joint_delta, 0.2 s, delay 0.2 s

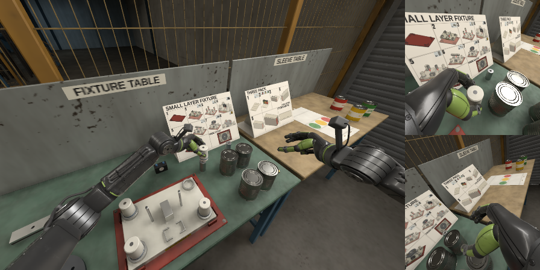R joints 26 77 -24 125 40 -50 115, 519 -304 240, 56 60 -57, 74 -68 1, 60, tips 15 9 124, 24 85 125, 6 84 125, -10 40 66, -21 39 60. L joints 52 23 -48 90 46 -56 65, 596 -5 135, 2 -68 -73, -100 -3 0, 33, tips 16 -21 124, 24 -67 126, 7 -70 125, -10 -43 56, -22 -42 51. Torso joints 439. Base. Camera 110 -2 583, 80 0 -60, 0 -100 0

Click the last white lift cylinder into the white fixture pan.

R500500500499500501499501t500500500i500500500m500501500r500500500l500500500 L416643525675588495447485t502480496i498511497m499511496r500500500l500500500 B500500500
